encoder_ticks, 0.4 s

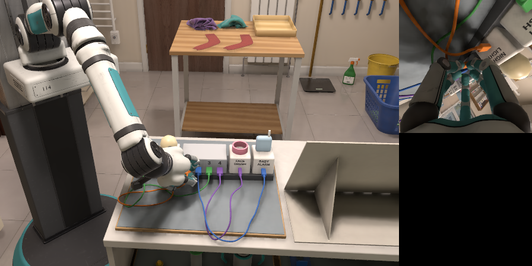R joints 6 63 69 43 79 -130, 652 109 919, -27 70 -66, -11 66 74, 18, tips 0 -17 147, 16 -5 147, 10 14 147, -10 14 146, -16 -5 146. Torso joints 732. Base. Camera 1299 -414 1560, -64 56 -53, 67 75 0
2114,2763,2828,2537,2951,574,18,0,-17,147,16,-5,147,10,14,147,-10,14,146,-16,-5,146,732,0,0,2048

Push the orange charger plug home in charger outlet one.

2110,2753,2853,2541,2936,567,18,0,-18,147,17,-6,146,10,14,147,-10,14,147,-17,-5,147,732,0,0,2048
